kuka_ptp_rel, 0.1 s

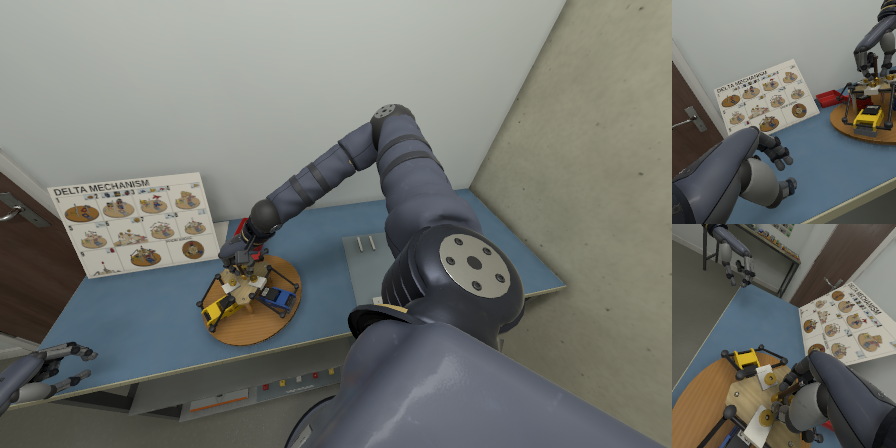R joints 100 58 -127 117 53 -31 54, 493 -195 134, -5 9 -99, 89 45 0, 7, tips 16 31 124, 15 63 125, 7 43 74, -10 40 66, -21 39 60. L joints 44 39 -50 74 105 -45 -40, 611 144 101, -1 -47 -88, -68 65 -34, 16, tips 15 -31 124, 24 -62 125, 6 -63 125, -10 -40 66, -21 -39 59. Torso joints 799. Base. Head -55 46. Camera 96 -67 662, 40 -57 -72, -82 -57 0

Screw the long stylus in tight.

R: PTP_REL {A1 2.03, A2 -1.20, A3 -2.73, A4 -1.46, A5 7.11, A6 3.06, A7 -8.92}
R: GRIP(8.3)
L: GRIP(16.7)
